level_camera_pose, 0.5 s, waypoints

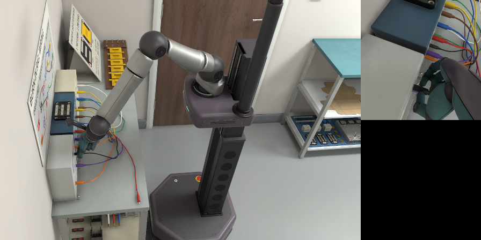R -292 1169 988, -33 86 -38, -16 35 93, 4, tips 16 33 106, 18 60 108, 7 45 63, -10 43 56, -22 42 51. Base. Camera 1295, 7 68 73, 99 -11 0
R427792497467586462484535593004t500500500i500500500m500500500r500500500l500500500 B500500500

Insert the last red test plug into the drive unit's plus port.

R430792498467586462484534593011t502495501i499506500m500499510r500498505l500498507
